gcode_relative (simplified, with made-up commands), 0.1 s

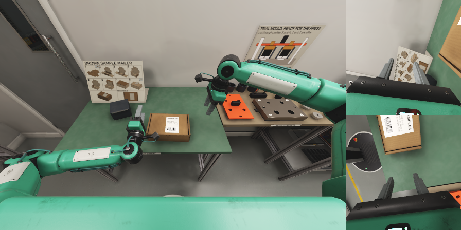R 537 -171 213, -1 14 -99, 100 -2 -1, 50. L 531 157 196, 100 -1 9, 9 0 -100, 50. Base. Head 0 48. Camera 134 0 613, 67 0 -74, 0 -100 0

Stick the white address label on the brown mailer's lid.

M2
